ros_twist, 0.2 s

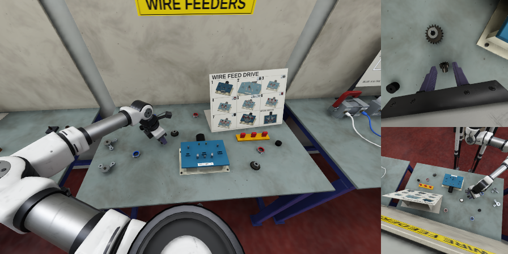R 707 107 32, 14 -19 -97, -79 -61 0, 38. Base. Head -4 47. Camera 250 -5 597, 68 -5 -73, -7 -100 0

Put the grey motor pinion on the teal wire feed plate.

twist: {linear: {x: -0.020, y: 0.019, z: -0.002}, angular: {x: -0.93, y: -0.72, z: 0.00}}
gripper: {position: 0.038}
cmd_vel: {linear: {x: 0.000, y: 0.000}, angular: {z: 0.00}}
head: {pan: 0.00, tilt: 0.00}
